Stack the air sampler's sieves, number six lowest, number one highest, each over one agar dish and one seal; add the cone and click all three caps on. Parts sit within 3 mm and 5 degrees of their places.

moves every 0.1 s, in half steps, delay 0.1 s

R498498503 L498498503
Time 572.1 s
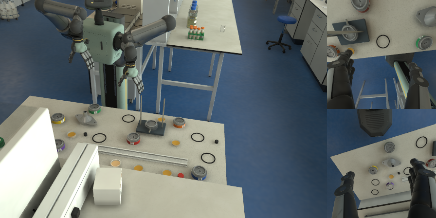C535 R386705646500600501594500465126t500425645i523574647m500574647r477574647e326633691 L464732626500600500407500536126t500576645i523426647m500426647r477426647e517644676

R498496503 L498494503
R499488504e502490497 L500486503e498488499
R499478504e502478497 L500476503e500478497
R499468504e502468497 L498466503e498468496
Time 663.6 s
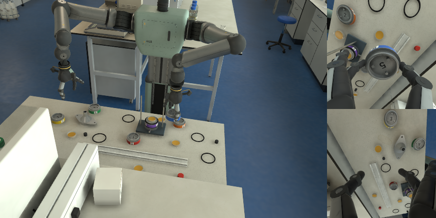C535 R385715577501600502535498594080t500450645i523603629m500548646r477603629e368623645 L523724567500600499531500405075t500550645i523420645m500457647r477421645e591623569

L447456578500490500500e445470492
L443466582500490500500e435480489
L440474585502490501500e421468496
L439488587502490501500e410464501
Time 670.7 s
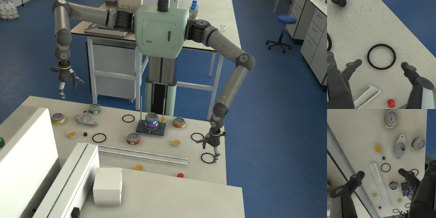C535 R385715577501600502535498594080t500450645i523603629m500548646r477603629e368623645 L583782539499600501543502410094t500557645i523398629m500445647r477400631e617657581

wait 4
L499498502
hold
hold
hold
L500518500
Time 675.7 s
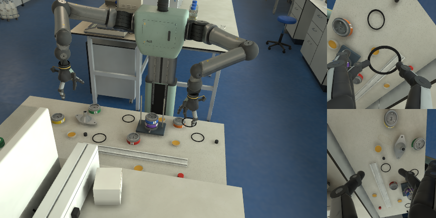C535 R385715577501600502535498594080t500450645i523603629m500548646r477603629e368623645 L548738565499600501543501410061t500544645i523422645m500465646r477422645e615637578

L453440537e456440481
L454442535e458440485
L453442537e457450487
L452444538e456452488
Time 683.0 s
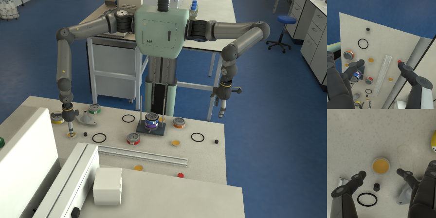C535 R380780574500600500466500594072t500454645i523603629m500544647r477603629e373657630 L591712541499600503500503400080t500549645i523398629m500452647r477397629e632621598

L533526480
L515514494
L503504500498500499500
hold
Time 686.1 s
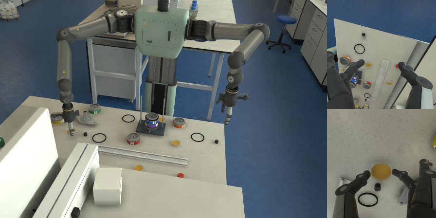C535 R381775573500600500466500594049t500465645i523589640m500532646r477590640e371653632 L593715539500600502500502400080t500549645i523398629m500452646r477397629e632623598

R535410510502508501500
R556416513500514500500
R573426517501520498500i500497501
R585436518501524498500e502474491
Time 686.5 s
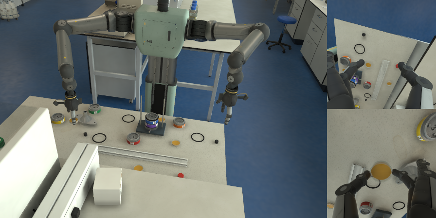C535 R390755576500600499473501596049t500465645i523585642m500532646r477587641e368646637 L593715540500600502500502400080t500549645i523398629m500452646r477397629e632623598

R594446520500528500500 Le498506496
R599452522500530500500i500496502
R599456522501528498500
R598454521501528498500
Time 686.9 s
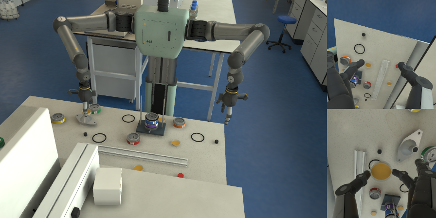C535 R414743581499600499496501600049t500465645i523580644m500532646r477587641e370643633 L593715539500600502499502400080t500549645i523398629m500452646r477397629e632624598

R599454522501532498500e528468448
R599456522501532498500e537458440
R601454521500532500500e548450433
R599456522500532500500e551450436
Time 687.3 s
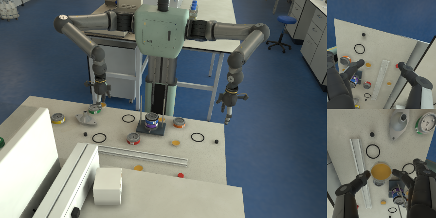C535 R432734585500600500517500599049t500465645i523579645m500532646r477587641e378634621 L593715539500600502499502400080t500549645i523398629m500452647r477397629e632623598

R599454522501532498500e564440436
R598456524501532498500e567450438
R600456525501532498500e570464440
R601462524501530498500e581462442
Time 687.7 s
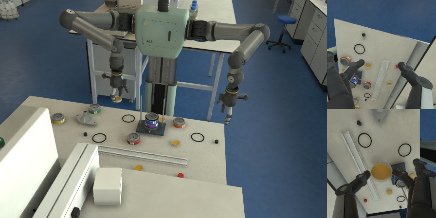C535 R454725590499600500540500592049t500465645i523579645m500532646r477587641e392624607 L593715539500600502499502400080t500549645i523398629m500452647r477397629e632623598

R604468523498530499500e595452445
R603476525498530499500e598464450
R604484526501528498500
R603496525501526498500
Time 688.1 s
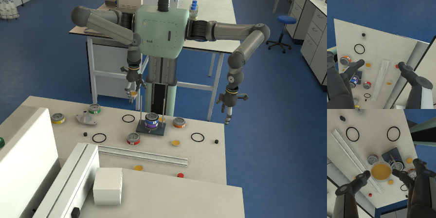C535 R477719595499600500559501581049t500465645i523579645m500532646r477587641e414616595 L593715539500600502499502400080t500549645i523398629m500452646r477397629e632623598

R595514524501522498500
R579538519500514497500
R560562514498506499500e575546470
R536586513e558560475
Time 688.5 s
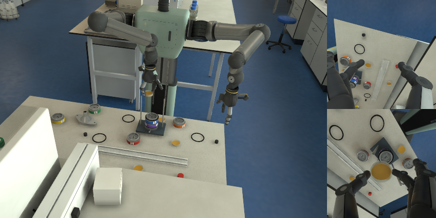C535 R497724599499600501570500572049t500465645i523579645m500532646r477587641e434623587 L593715539500600502500502400080t500549645i523398629m500452646r477397629e632623598

R517598508e536572480
R502598504e514586486
R498588503 L498498503
R495568503
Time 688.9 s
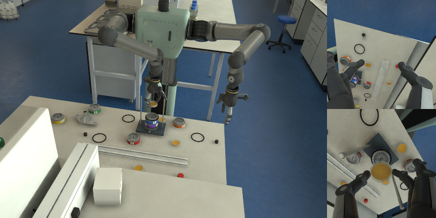C535 R501748600499600501570500571049t500465645i523579645m500532646r477587641e439640584 L593715539500600502499502400080t500549645i523398629m500452646r477397629e632623598

R496544505
R499522504
hold
hold
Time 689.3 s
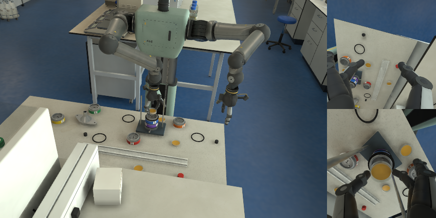C535 R501754600500600500570500571049t500465645i523579645m500532646r477587641e440645584 L593715540500600502499502400080t500549645i523398629m500452646r477397629e632623598

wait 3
R498498503
hold
R496498502
hold
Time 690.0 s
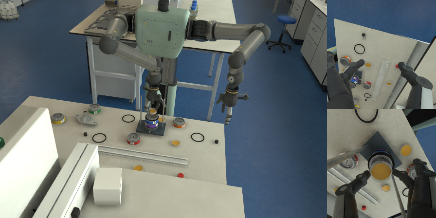C535 R501754600500600500570500571049t500465645i523579645m500532646r477587641e440645584 L593715539500600502499502400080t500549645i523398629m500452647r477397629e632623598

hold
hold
R499506502
R499514502
R499522502
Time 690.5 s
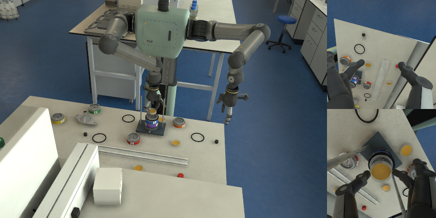C535 R501755600500600500570500571049t500465645i523579645m500532646r477587641e440646584 L593715539500600502499502400080t500549645i523398629m500452647r477397629e632623598

R499526502
R500522503
R500516503
hold
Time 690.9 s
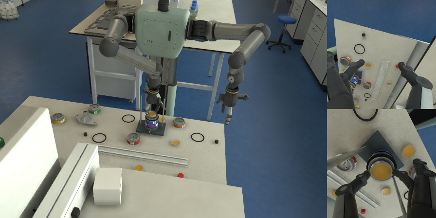C535 R501760600500600500570500571049t500465645i523579645m500532646r477587641e441650584 L593715539500600502499502400080t500549645i523398629m500452646r477397629e632623598

R498502503
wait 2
Rt500509498i500499500m500487497
Rt500503500m500495500
Rt500499500i500501500m500501500
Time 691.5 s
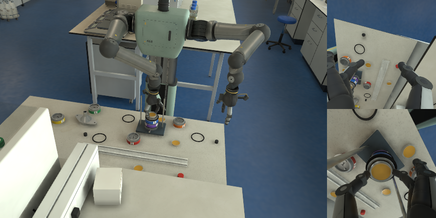C535 R501761600500600500570500571051t500464645i523578645m500532647r477587641e440650584 L593715539500600502499502400080t500549645i523398629m500452646r477397629e632623598

R499498502i500501500
R499478502t500499500m500501500
R499450502
R499422502t500497500m500502500
R500406503t500493500i500508496m500508500r500505497e493430502
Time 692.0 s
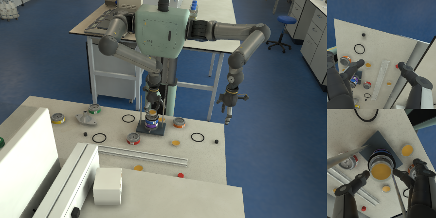C535 R501751600500600500570500572054t500463645i523579645m500534647r477587641e439643584 L593715539500600502499502400080t500549645i523398629m500452646r477397629e632623598

R500398503i500513492r500508494e488422506
R499394502t500499500i500517489m500502500r500508494e484424510
R496394505500502500500t500499500i500515489m500502500r500508494e480424515
R492396504t500496500i500511492m500504500r500509493e485400526
